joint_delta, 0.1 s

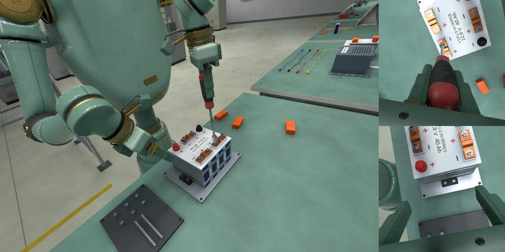R joints 5 19 -8 114 97 -128 -18, 346 -170 200, 1 50 -86, 100 -1 0, 94. L joints 98 12 -109 100 -116 84 117, 403 6 310, 8 0 -100, -80 60 -7, 29. Torso joints 521. Base. Camera 680 -335 504, -61 55 -57, 73 66 -15

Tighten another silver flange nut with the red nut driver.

R500500500500500500500500 L474515531511463533756490
